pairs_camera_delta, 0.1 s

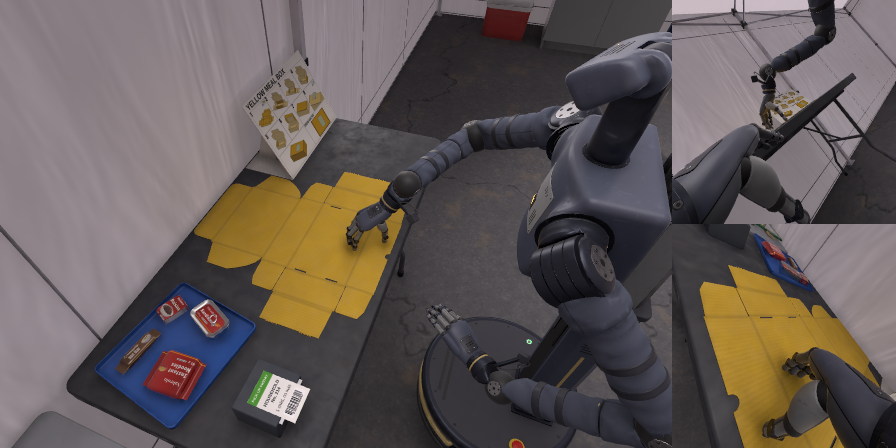R 101 55 1280, 3 67 74, -97 19 -14, 79, tips 15 1 125, 21 94 126, 4 96 125, -12 98 122, -28 98 106. L 297 279 1165, -30 2 95, 35 93 9, 96, tips 15 12 123, 21 -106 124, 4 -106 125, -13 -107 122, -28 -104 102. Base. Camera 1759, -3 -68 -73

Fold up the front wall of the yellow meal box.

R: position x=-8 y=-9 z=-5 rotation rx=-0.1 ry=-1.1 rz=-1.7 grip=+17 thumb thumb_x=+0 thumb_y=-13 thumb_z=-2 index index_x=+0 index_y=+9 index_z=-1 middle middle_x=+0 middle_y=+10 middle_z=+0 ring ring_x=+0 ring_y=+7 ring_z=+0 little little_x=+0 little_y=+6 little_z=-3 | L: position x=+0 y=+0 z=+0 thumb thumb_x=+0 thumb_y=+0 thumb_z=+0 middle middle_x=+0 middle_y=+0 middle_z=+0 | base forward=+0 left=+0 turn_left=+0.0
